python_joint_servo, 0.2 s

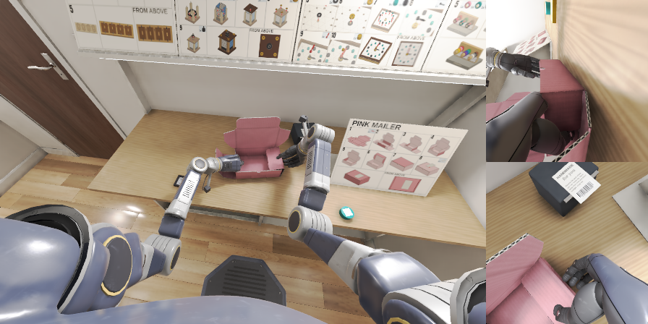R joints -16 41 27 62 -2 -88 62, 600 -107 857, -4 74 -68, 44 -59 -67, 40, tips 15 19 124, 21 75 125, 4 74 125, -13 75 122, -28 78 110. L joints 25 17 -28 70 64 -50 -131, 585 111 803, 76 -6 -64, 3 100 -6, 0, tips 16 -43 122, 23 -55 125, 6 -53 125, -11 -43 56, -22 -42 51. Torso joints 620. Base. Camera 105 10 1472, 59 8 -81, 14 -99 0
right.servo_j([-0.282, 0.717, 0.472, 1.083, -0.043, -1.527, 1.079])
right.gripper.move(0.040)
right.move_thumb(0.015, 0.019, 0.124)
right.move_index(0.021, 0.075, 0.125)
right.move_middle(0.004, 0.074, 0.125)
right.move_ring(-0.013, 0.075, 0.122)
right.move_little(-0.028, 0.078, 0.110)
left.servo_j([0.440, 0.289, -0.497, 1.228, 1.120, -0.864, -2.282])
left.gripper.move(0.000)
left.move_thumb(0.016, -0.043, 0.122)
left.move_index(0.023, -0.055, 0.125)
left.move_middle(0.006, -0.053, 0.125)
left.move_ring(-0.011, -0.043, 0.056)
left.move_little(-0.022, -0.042, 0.051)
torso.move(0.620)
base.move(0.000, 0.000, 0.000)

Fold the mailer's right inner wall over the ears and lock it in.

right.servo_j([-0.353, 0.677, 0.415, 1.147, -0.162, -1.488, 1.205])
right.gripper.move(0.041)
left.servo_j([0.438, 0.279, -0.497, 1.213, 1.135, -0.845, -2.323])
left.move_thumb(0.021, -0.079, 0.100)
left.move_index(0.019, -0.032, 0.113)
left.move_middle(0.005, -0.036, 0.115)
left.move_ring(-0.011, -0.043, 0.055)
left.move_little(-0.021, -0.041, 0.051)
